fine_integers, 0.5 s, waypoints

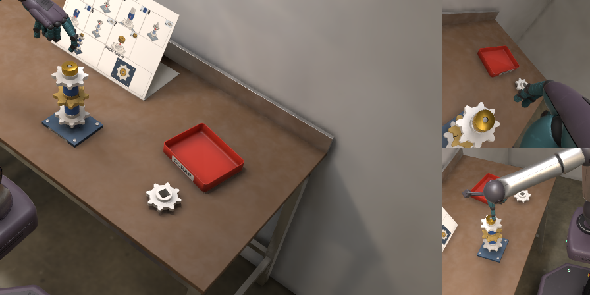R 479 159 332, 0 0 -100, 25 -97 0, 88, tips 15 -5 125, 24 98 125, 6 99 125, -10 40 66, -22 39 59. Camera -409 -765 1320, 63 28 -73, 54 -83 15
47866,15920,33245,31156,4003,-3,8847,1518,-493,12460,2376,9839,12533,595,9869,12541,-982,4035,6578,-2165,3917,5945

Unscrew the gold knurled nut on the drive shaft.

48709,15375,31616,31307,-2294,-18,8147,1519,-103,12492,2373,9544,12568,628,9488,12542,-995,4008,6516,-2094,3905,5895
